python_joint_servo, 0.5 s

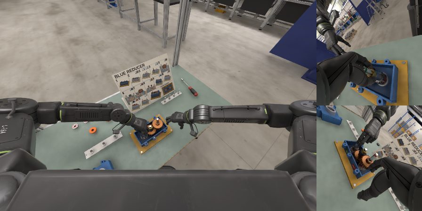R joints 71 54 -110 124 47 -33 21, 369 -93 982, 0 0 -100, 41 91 0, 66, tips 12 -1 104, 20 79 105, 5 78 105, -8 34 55, -18 33 50. L joints 71 50 -111 115 90 -33 -45, 339 91 955, -2 -1 -100, 16 99 -1, 17, tips 12 -25 104, 20 -54 105, 5 -55 105, -9 -36 47, -18 -35 42. Torso joints 891. Base. Head 0 56. Camera 125 0 1549, 56 0 -83, 0 -100 0
right.servo_j([1.246, 0.943, -1.913, 2.170, 0.812, -0.580, 0.359])
right.gripper.move(0.066)
right.move_thumb(0.012, -0.001, 0.104)
right.move_index(0.020, 0.079, 0.105)
right.move_middle(0.005, 0.078, 0.105)
right.move_ring(-0.008, 0.034, 0.055)
right.move_little(-0.018, 0.033, 0.050)
left.servo_j([1.236, 0.870, -1.941, 2.010, 1.575, -0.574, -0.781])
left.gripper.move(0.017)
left.move_thumb(0.012, -0.025, 0.104)
left.move_index(0.020, -0.054, 0.105)
left.move_middle(0.005, -0.055, 0.105)
left.move_ring(-0.009, -0.036, 0.047)
left.move_little(-0.018, -0.035, 0.042)
torso.move(0.891)
base.move(0.000, 0.000, 0.000)
head.move(0.000, 0.976)

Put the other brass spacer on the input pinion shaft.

right.servo_j([1.214, 0.964, -1.903, 2.213, 0.752, -0.603, 0.397])
right.move_thumb(0.012, 0.000, 0.104)
right.move_middle(0.005, 0.079, 0.105)
right.move_ring(-0.009, 0.034, 0.055)
right.move_little(-0.017, 0.033, 0.050)
left.servo_j([1.233, 0.867, -1.940, 2.003, 1.583, -0.576, -0.797])
left.gripper.move(0.003)
left.move_thumb(0.012, -0.028, 0.103)
left.move_index(0.020, -0.052, 0.104)
left.move_middle(0.005, -0.053, 0.105)
head.move(-0.002, 0.976)
